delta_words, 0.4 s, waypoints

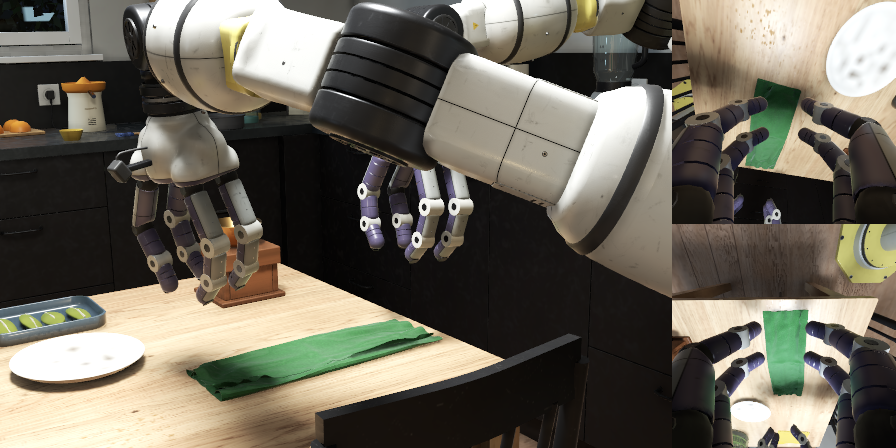R 113 325 1346, -10 99 -6, 54 1 -84, 72, tips 30 -49 235, 29 48 234, -29 48 235, -29 -49 234. L -197 321 1151, 8 99 10, -74 -1 67, 54, tips 29 39 235, 29 -40 235, -29 -40 235, -29 39 235. Camera 1232, 0 21 98, 100 2 0

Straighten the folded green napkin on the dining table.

R right 58 up 42 away 10 tipright 1 close 1t500500500i500500500m500500500r500500500 L left 25 up 39 near 60 tipaway 0 open 1i500500500m500500500r500500500
